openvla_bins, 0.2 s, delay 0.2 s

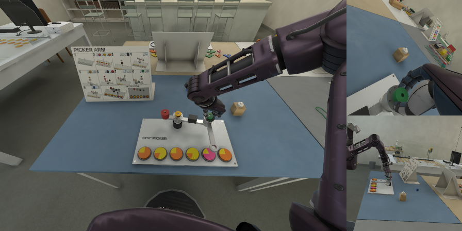R 159 -2 501, -1 63 78, 94 -27 22, 22, tips 12 22 104, 20 57 105, 5 57 105, -9 35 47, -18 35 43. Base. Camera 513, 0 -63 -78

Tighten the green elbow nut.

127 127 128 129 134 133 75 125 118 130 128 133 129 128 134 129 128 127 129 128 128 128 128 128 128
